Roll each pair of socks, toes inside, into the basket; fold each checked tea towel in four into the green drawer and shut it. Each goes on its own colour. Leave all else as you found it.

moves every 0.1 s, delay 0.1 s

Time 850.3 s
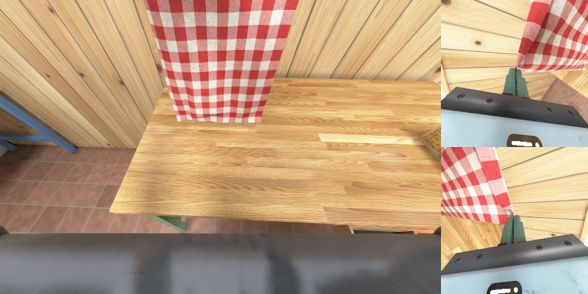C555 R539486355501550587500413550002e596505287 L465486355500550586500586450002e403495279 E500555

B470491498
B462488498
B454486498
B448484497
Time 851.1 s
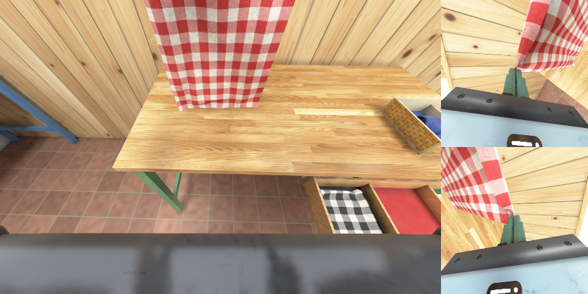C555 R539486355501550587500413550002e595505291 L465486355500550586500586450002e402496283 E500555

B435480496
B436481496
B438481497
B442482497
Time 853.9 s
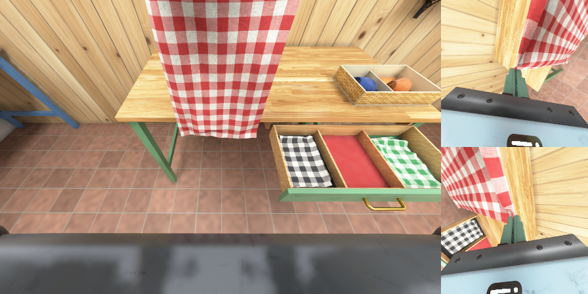C555 R539509355500570572500428570002e597513290 L464509356500570571500571430002e402503283 E500555

R500540501486500500500 L499540499486500500500
R500542500486500500500e502509502 L500538500486500501500
R501543501487500500500e503508501 L501538501487500501500
R501542501487500500500 L501539501487500500500
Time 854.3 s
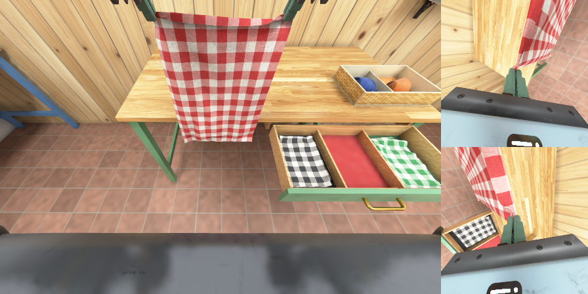C555 R539528356500583556500444583002e598519292 L464527356500583556500556417002e403509287 E500555

R500542501486500500500 L500541501487500500500
R499539501487500500500 L500539502487500500500
R499537501488500500500 L500537501487500500500e506512507
R500523500492500500500 L501523500492500500500
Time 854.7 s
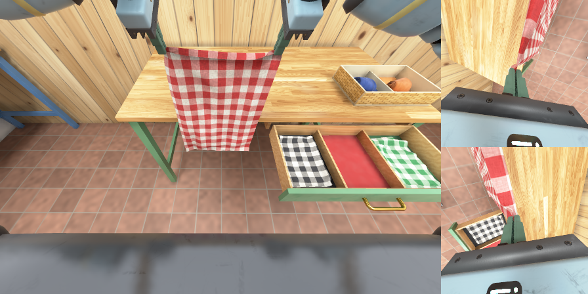C555 R539545356500592539500461592002e597525294 L464544356500592538500538408002e405516291 E500555

R500508500
hold
hold
R500499500
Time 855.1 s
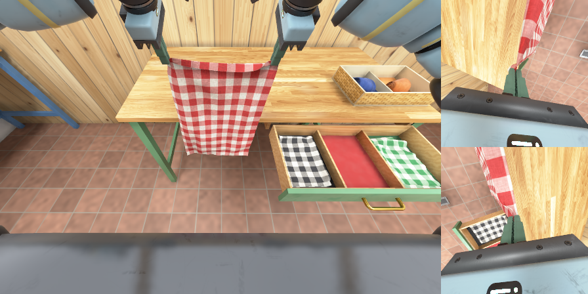C555 R539550357500594534500466594002e596528295 L465549357500594534500534406002e406518292 E500555

hold
hold
R501499500
hold
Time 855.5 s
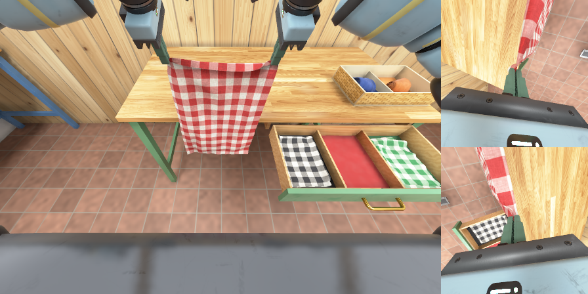C555 R539549356500594535500465594002e596528295 L465549357500594534500534406002e406518292 E500555

hold
hold
hold
hold
hold
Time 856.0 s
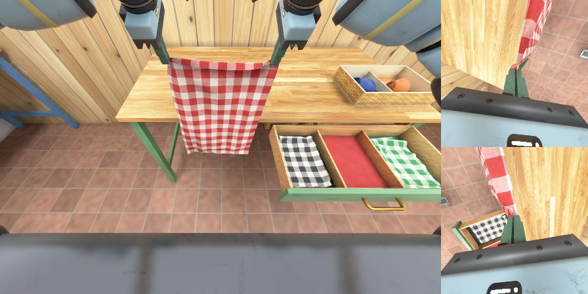C555 R539549357500594535500465594002e596528295 L465549357500594534500534406002e406518292 E500555

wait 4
B502500500
B508500500
R500500501 B518500500
B530500500
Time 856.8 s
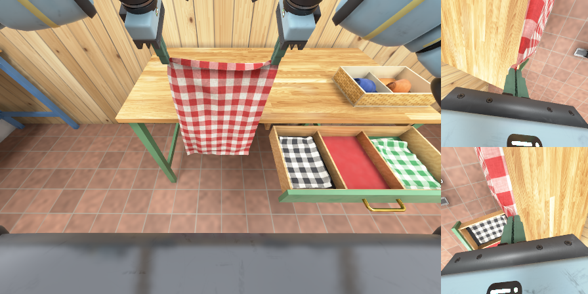C554 R539549357500594535500465594002e596528295 L465548357500594535500535406002e406518292 E500555

L499502503499500500500 B540500499
B548500499
L500501501 B556500499
B561500500
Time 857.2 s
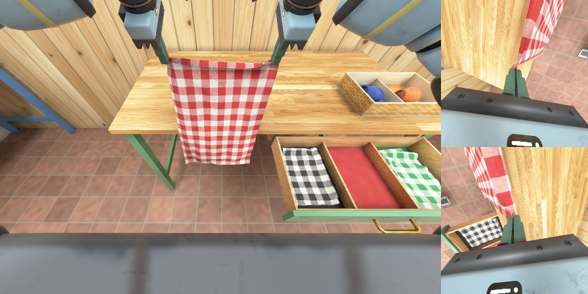C555 R539549357500594535500465594002e596528292 L464548356500594534500534406002e406518289 E500555

B565499500
B566499499
B566500499
B564500499
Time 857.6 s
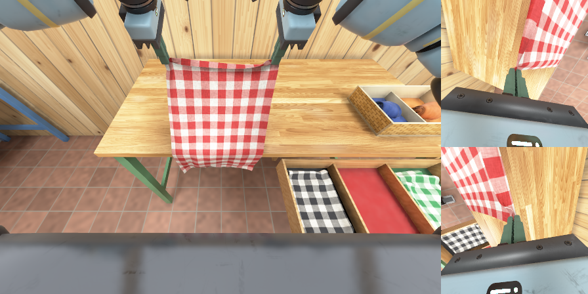C555 R539549357500594535500465594002e595527291 L465549356500594534500534406002e406518288 E500555

B562500500
B556500500
B549500499
B540499499
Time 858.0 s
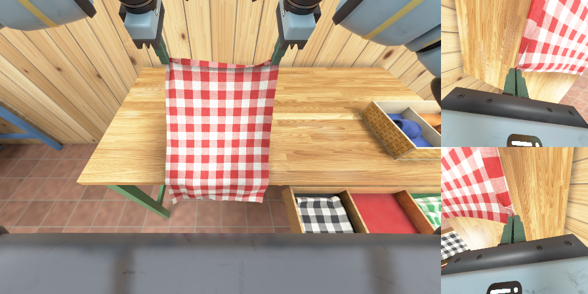C555 R539549356500594534500466594002e596527291 L465549356500594534500534406002e406518288 E500555

B531500500
B521500500
B510500500
hold
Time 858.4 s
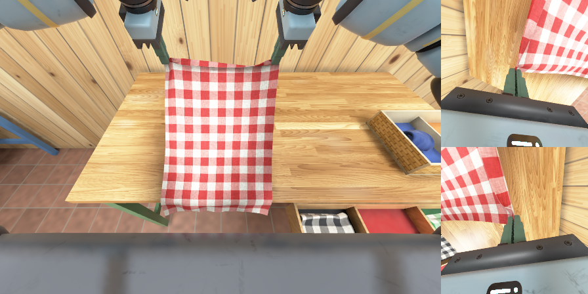C555 R539549356500594534500466594002e596527294 L465549356500594534500534406002e406518291 E500555

hold
L500499499
hold
hold
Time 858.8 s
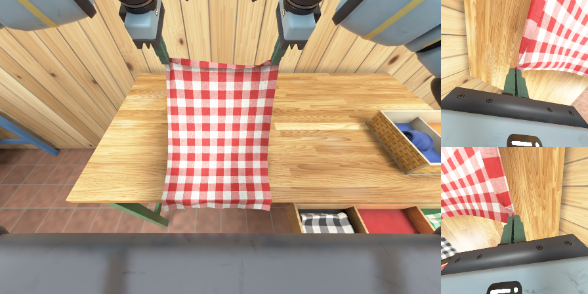C555 R539549357500594535500465594002e596528295 L465548357500594534500534406002e406518292 E500555

hold
hold
hold
hold
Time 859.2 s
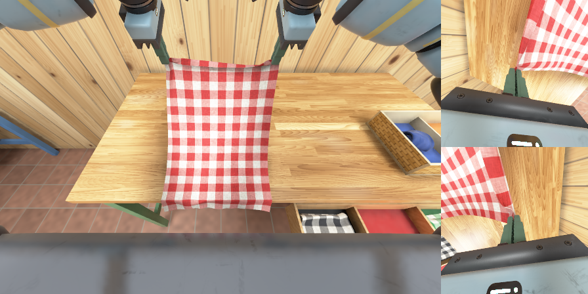C555 R539549357500594535500465594002e596528295 L465549357500594534500534406002e406518292 E500555

R500501510502500500500 L500501510502500500500
R501502519504500500500 L500502518504500500500
R501502522504500500500 L500503521504500500500
R501500522505500500500 L499502521505500500500
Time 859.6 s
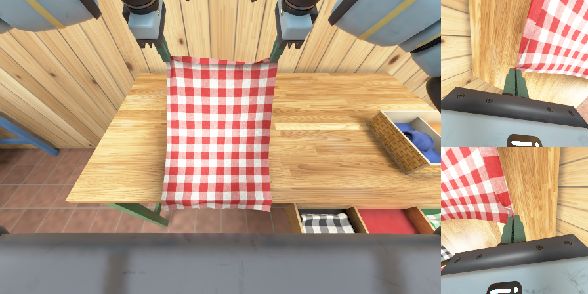C555 R539550362500593538500462593002e595528295 L465549362500593537500537407002e407518293 E500555

R501500522505499500500 L498501521505500500500
R501501521505499500500 L498501520505499500500
R501501514 L499501513
hold
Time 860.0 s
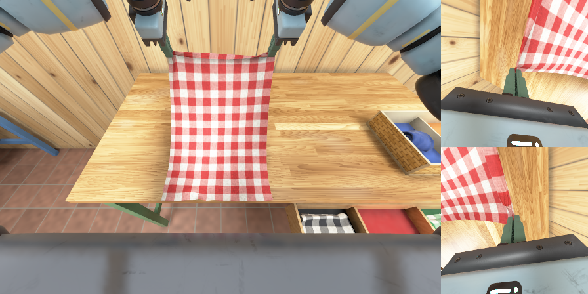C555 R540550371499590544500456590002e592528296 L464550370500590543500543410002e410520294 E500555

hold
hold
hold
hold
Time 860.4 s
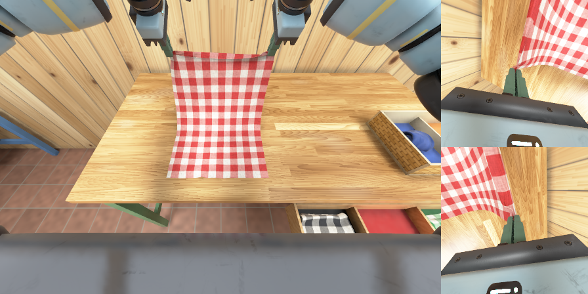C555 R540550371499590544499456590002e591528297 L464550371500590544501544410002e411520294 E500555

hold
hold
R500500500
hold
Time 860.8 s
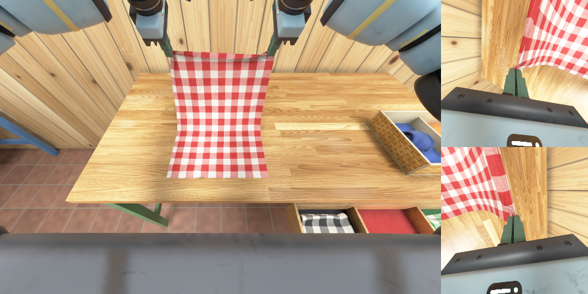C555 R540550371499590544499456590002e591528297 L464550370500590544501544410002e411520294 E500555

hold
hold
hold
hold
